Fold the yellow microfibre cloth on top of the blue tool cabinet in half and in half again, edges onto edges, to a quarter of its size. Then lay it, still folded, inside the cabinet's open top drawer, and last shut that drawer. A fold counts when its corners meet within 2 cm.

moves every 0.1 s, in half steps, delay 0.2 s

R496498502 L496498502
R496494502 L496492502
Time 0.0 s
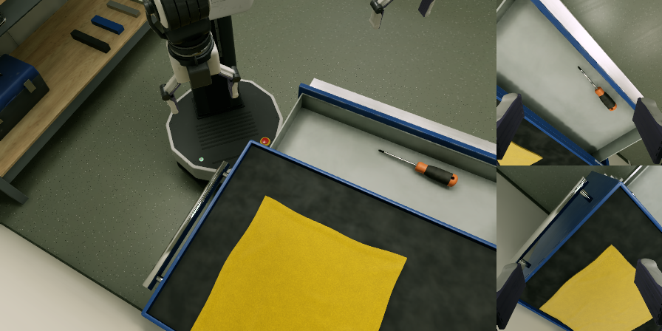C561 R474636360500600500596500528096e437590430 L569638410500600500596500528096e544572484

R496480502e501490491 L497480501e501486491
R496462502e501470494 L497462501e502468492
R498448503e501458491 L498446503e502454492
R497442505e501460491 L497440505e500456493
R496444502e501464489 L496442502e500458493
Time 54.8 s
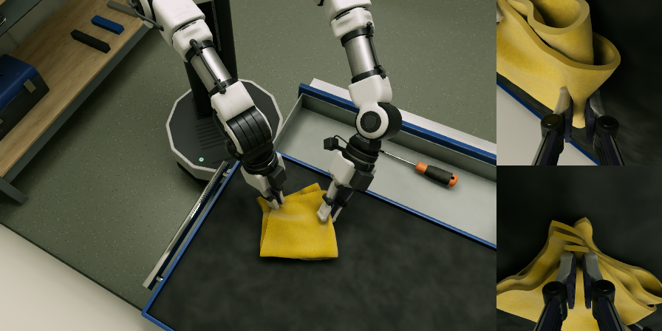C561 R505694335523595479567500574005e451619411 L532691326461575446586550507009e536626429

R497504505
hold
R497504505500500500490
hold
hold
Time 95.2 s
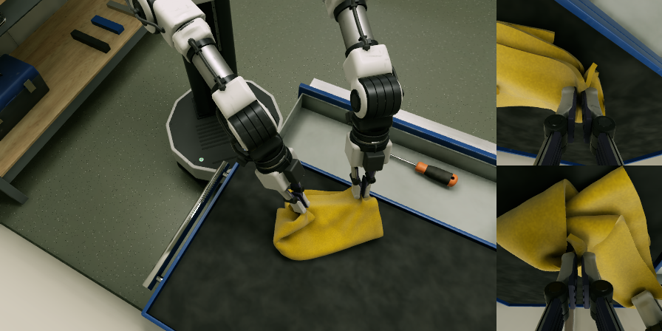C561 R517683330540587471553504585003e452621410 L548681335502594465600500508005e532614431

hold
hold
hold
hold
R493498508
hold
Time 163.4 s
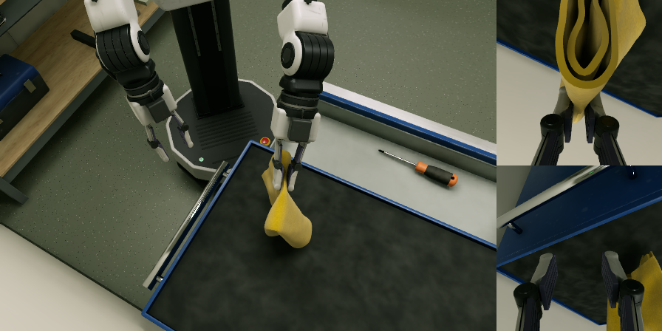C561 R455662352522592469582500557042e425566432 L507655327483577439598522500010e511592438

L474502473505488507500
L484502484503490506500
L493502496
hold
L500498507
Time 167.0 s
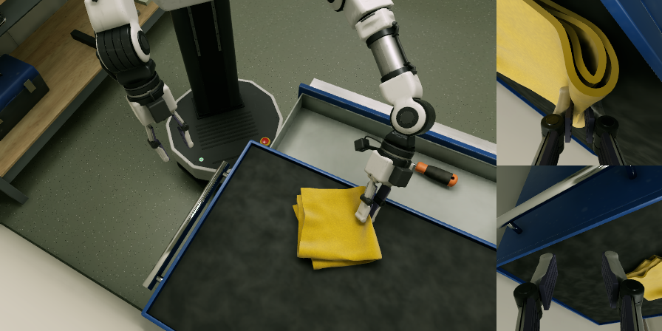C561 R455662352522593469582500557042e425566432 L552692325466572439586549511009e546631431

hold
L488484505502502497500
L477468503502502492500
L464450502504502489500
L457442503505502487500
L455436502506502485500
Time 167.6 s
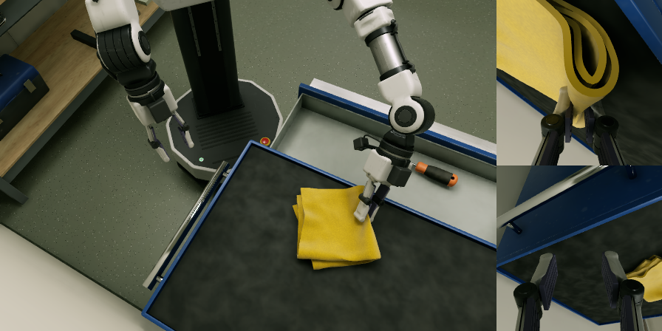C561 R455662352522593469582500557042e425566432 L550689325467573440587547510009e545628431

L452438503504502484500
L451438504504502484500
L449436505507502483500
L445436508509502484500
L445436508508502486500
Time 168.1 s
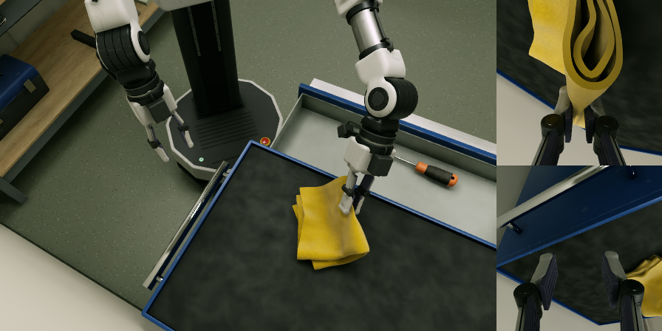C561 R455662352522593469582500557042e425566432 L540675324476579444593536510009e536615431

L442436508507502488500
L441438510507502488500
L438444511505502487500
L440452512507502488500
L439466514507502492500
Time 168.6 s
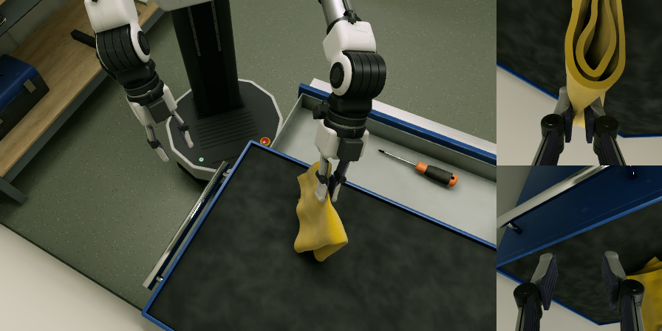C561 R455662352522593469582500557042e425566432 L526659325485585450596524511009e525608431

L444480514505502499500
L445490515505502503500
L446494518505502503500
L445498519505502503500
L445498519504502500500
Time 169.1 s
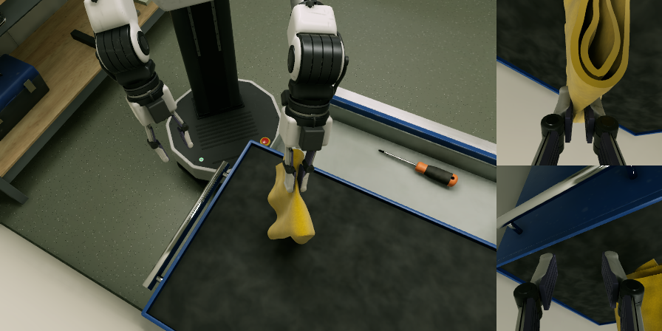C561 R455662352522593469582500557042e425566432 L512652326488588454598518511009e516610430

L456498516504500500500
L469500514
L487502511502500501500
hold
L503500511
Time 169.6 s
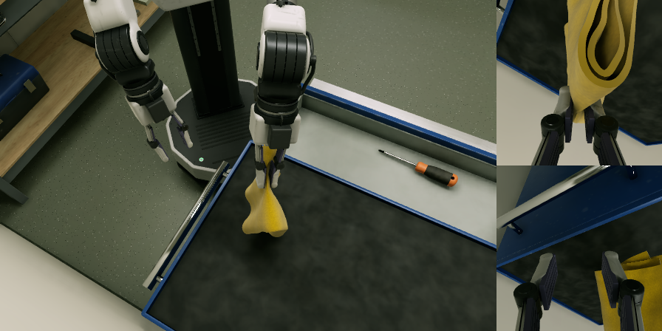C561 R455662352522592469582500557042e425566432 L500651328487590458598519511009e510612430

hold
hold
hold
hold
hold
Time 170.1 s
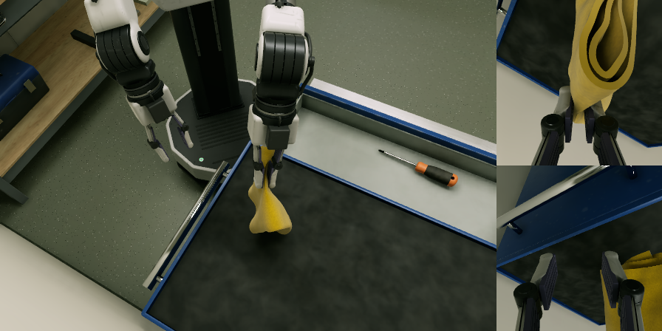C561 R455662352522593469582500557042e425566432 L499652328487590458597519511009e510612430

hold
hold
hold
hold
hold
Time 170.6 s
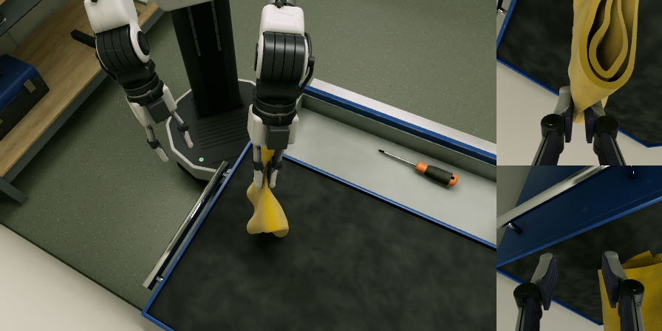C561 R455662352522593469582500557042e425566432 L499652328487590458597519511009e510612430

hold
hold
hold
hold
hold
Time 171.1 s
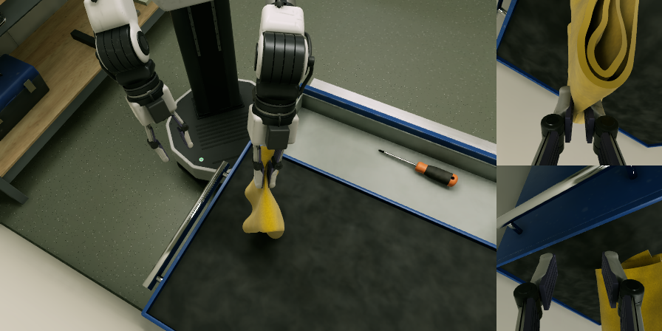C561 R455662352522593469582500557042e425566432 L499652328487590458597519511009e510612430

hold
hold
hold
hold
hold
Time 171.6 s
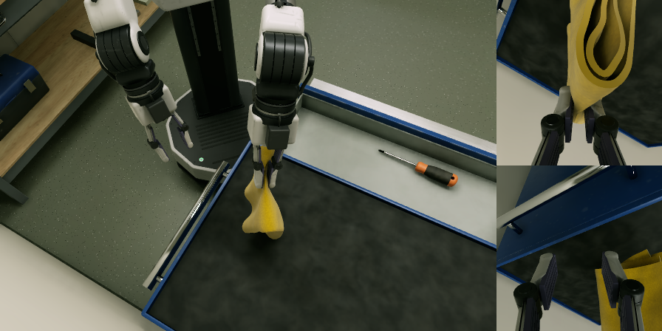C561 R455662352522593469582500557042e425566432 L499652328487590458597519511009e510612430

hold
hold
hold
hold
hold
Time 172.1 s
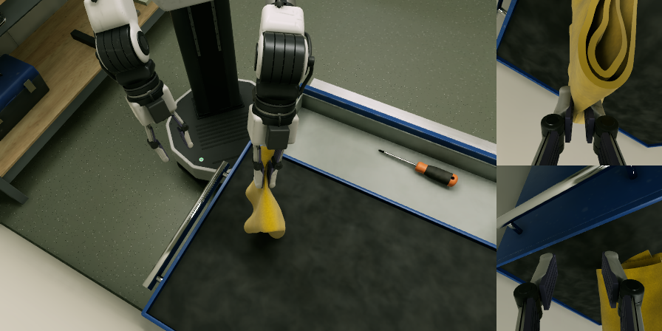C561 R455662352522593469582500557042e425566432 L499652328487590458598519511009e510612430

hold
hold
hold
hold
hold
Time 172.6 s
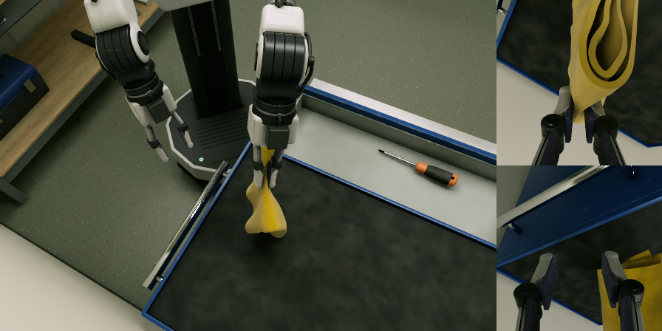C561 R455662352522593469582500557042e425566432 L499652328487590458597519511009e510612430

hold
hold
L503518511
L507538511
L527552513498500503500
L545554514497500505500
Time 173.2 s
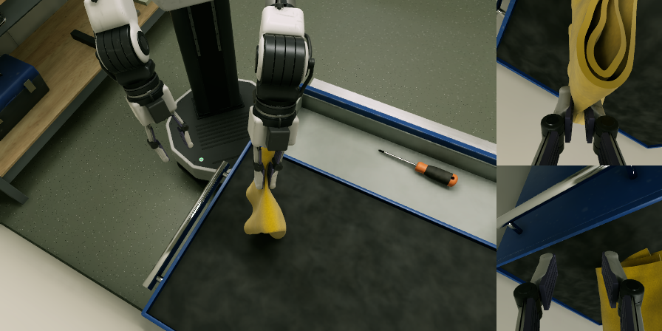C561 R455662352522593469582500557042e425566432 L500654328487590458597519511009e510611430

L561554514498500508500
L564552513499500509500
L566550513499500511500
L565550512499500511500
L565550512499500511500
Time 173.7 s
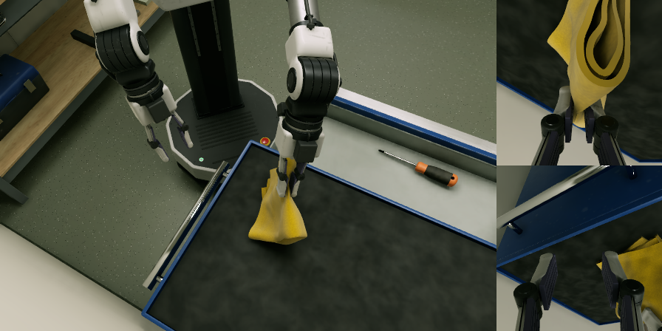C561 R455662352522592469582500557042e425566431 L511668330482588457596525511009e515605432

L564550513499500509500
L564548513499500509500
L565548512498500508500
L567546511499500506500
L567546511499500506500
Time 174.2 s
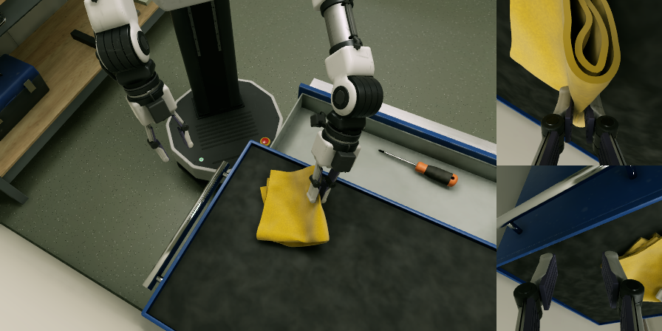C561 R455662352522592469582500557042e425566432 L527680332474586456594533510009e527609431

L571540513
L569532512498498503500
L558520512
L541510509
L519500506
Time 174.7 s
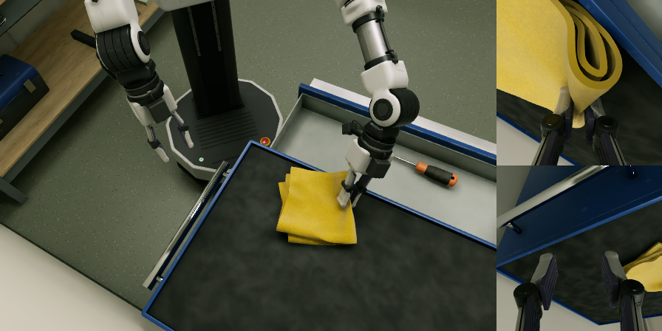C561 R455662352522592469582500557042e425566432 L545691334471585455592538510009e540619431

L504498505
hold
hold
hold
hold
hold
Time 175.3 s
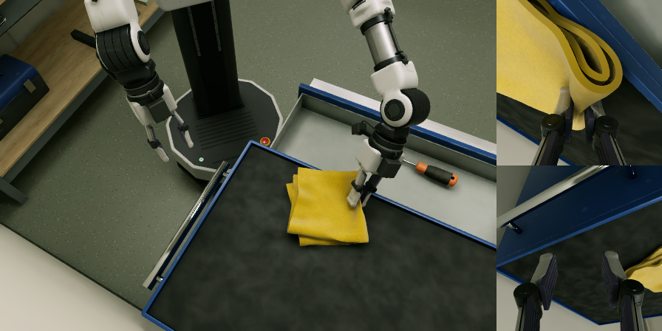C561 R455662352522593469582500557042e425566432 L549692334471585455592537510009e543621432

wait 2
L496498500497500501500
L496498495496498500500
L495498488493498500500
L497496485489496499500
L496498484487496499500
L497496485487494499500
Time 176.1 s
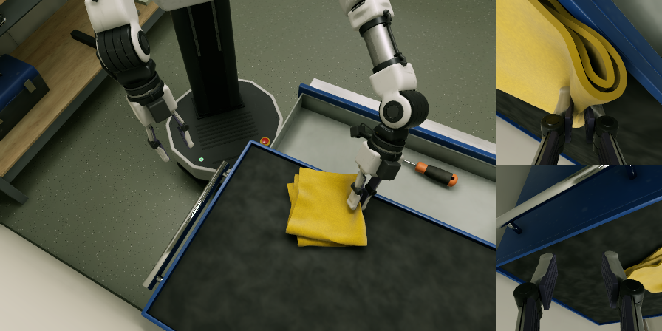C561 R455662352522593469582500557042e425566432 L548692332471583452592538510009e543622431

L497498485489494499500
L498498483489494499500
L498498487489496499500
L500498493491498499500
L498498499
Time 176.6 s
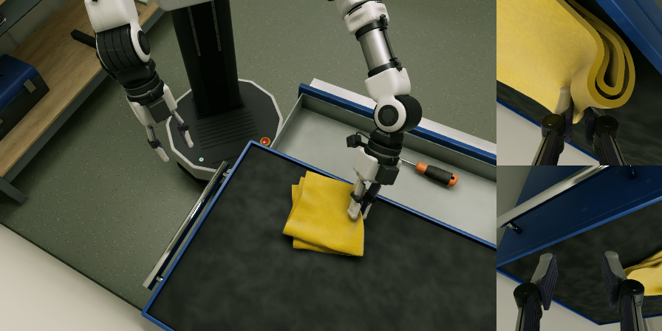C561 R455662352522593469582500557042e425566432 L548692327475578443592537510009e542624431

hold
hold
hold
R513506489497484498516
R529512473494466494540
R546522455493448492539
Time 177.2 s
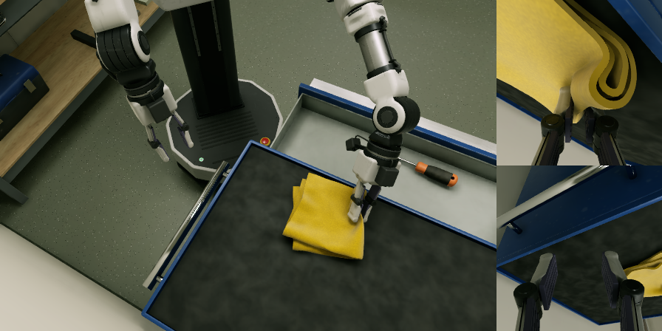C561 R455662352522593469582500557042e425566432 L548692326475577441592537510009e541624431

R557528445493438489529
R558540443491434488500
R557548445492436486500
R551556451492442486500
R546560455494448487500
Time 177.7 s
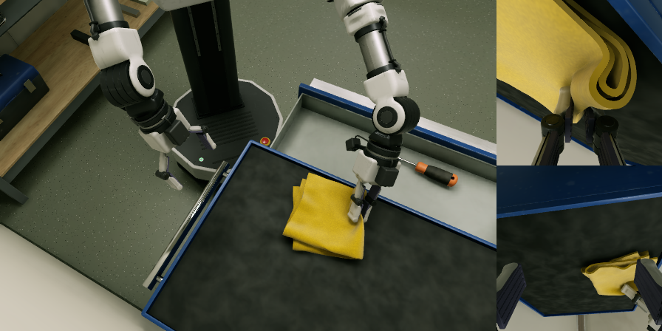C561 R467668341539589477552499585096e425577418 L548692326475577441592537510009e541624431

R536550465495460488500
R523536476496474491500
R510516490497486494500
hold
hold
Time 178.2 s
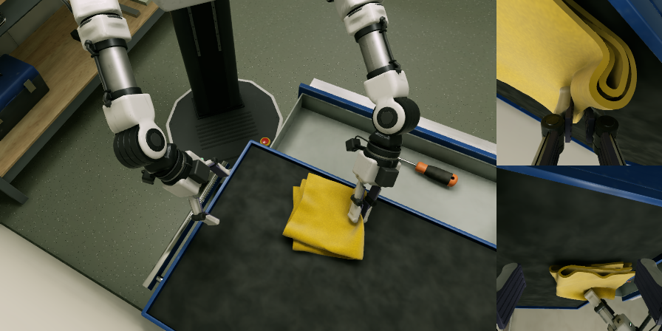C561 R477681331553585493515499599096e426600404 L548692326475577441592537510009e541624431

hold
hold
hold
R519500506498504499491
R542500510499508497476
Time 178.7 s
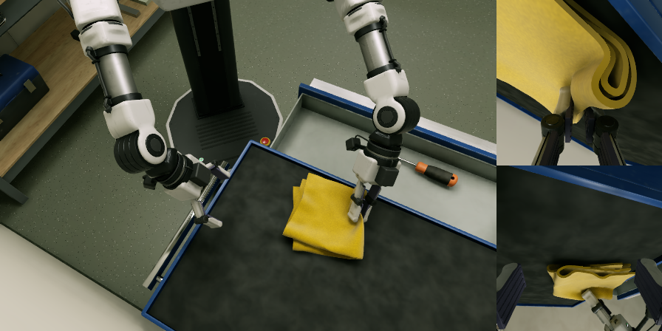C561 R477682330554584493513500599096e425602403 L548692326475577441592537510009e541624431

R567498515499510495500
R581498516499512495475
R587498517499514495500
R589498518497514494479
R587498517498514492500
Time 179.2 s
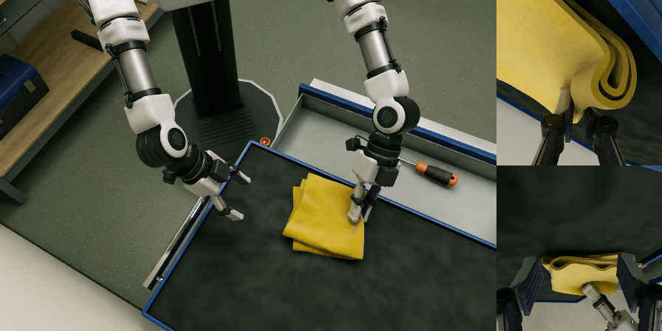C561 R489682332556582489519500598061e433602405 L548692326475577441592537510009e541624431

R583500515498514492488
R572504511497512494500
R561506507499508495500
R547512502499504497500
R539514497
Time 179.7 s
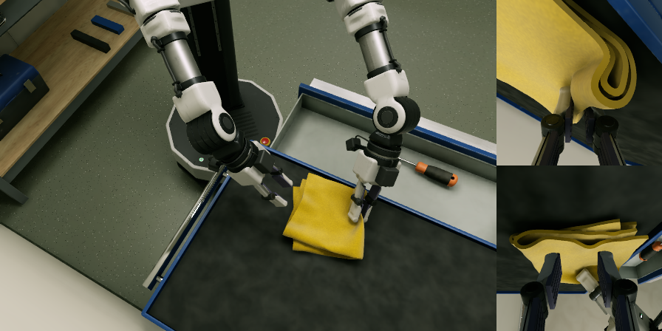C561 R510682336558580481530500595034e445606410 L548692326475577441592537510009e541624431

R533520494
R530520492
R524518495
R515512497
hold
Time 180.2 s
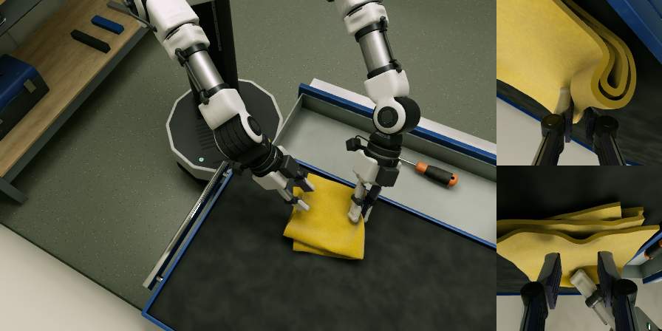C561 R521687334558579481532500595034e449619409 L548692326475577441592537510009e541624431

R500500504
hold
hold
hold
hold
